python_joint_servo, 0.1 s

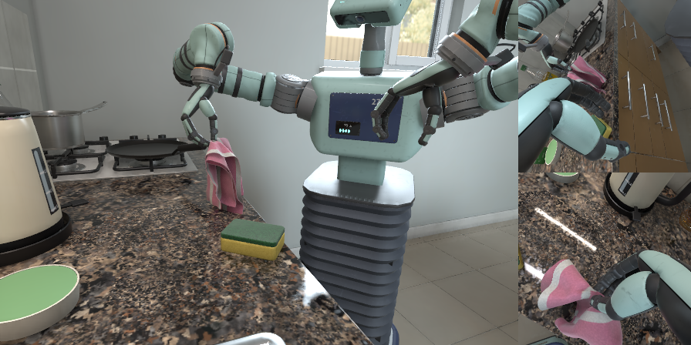R joints 86 85 -58 116 127 -109 142, 468 -259 150, -12 46 -88, 60 -67 -43, 1, tips 13 35 103, 18 48 104, 3 49 104. L joints 113 68 -88 98 -58 74 99, 467 104 192, 6 -5 -100, 23 97 -4, 45, tips 13 -11 105, 18 -69 105, 3 -68 106. Torso joints 221. Camera 1005 99 266, -87 -40 -28, -42 91 2
right.servo_j([1.500, 1.484, -1.007, 2.023, 2.224, -1.903, 2.475])
right.gripper.move(0.001)
right.move_thumb(0.013, 0.035, 0.103)
right.move_index(0.018, 0.048, 0.104)
right.move_middle(0.003, 0.049, 0.104)
left.servo_j([1.976, 1.190, -1.528, 1.714, -1.016, 1.296, 1.729])
left.gripper.move(0.045)
left.move_thumb(0.013, -0.011, 0.105)
left.move_index(0.018, -0.069, 0.105)
left.move_middle(0.003, -0.068, 0.106)
torso.move(0.221)

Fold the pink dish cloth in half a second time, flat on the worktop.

right.servo_j([1.411, 1.471, -1.004, 1.867, 2.164, -1.865, 2.279])
right.gripper.move(0.000)
right.move_thumb(0.014, 0.043, 0.099)
right.move_index(0.017, 0.040, 0.101)
right.move_middle(0.004, 0.046, 0.103)
left.move_thumb(0.013, -0.010, 0.105)
left.move_middle(0.004, -0.068, 0.106)
